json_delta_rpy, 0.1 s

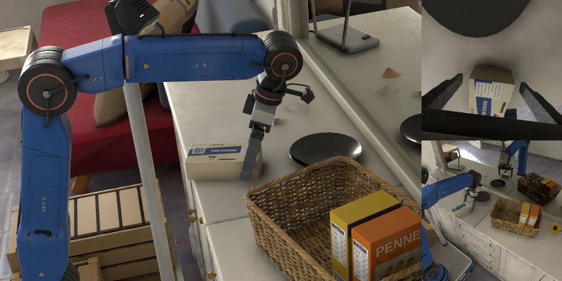R 281 459 880, -12 -32 -94, 94 -34 0, 128. Camera 1676 228 1718, -87 9 -48, 17 98 -12

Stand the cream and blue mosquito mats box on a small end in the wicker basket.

{"arm": {"grip": 0.69}}
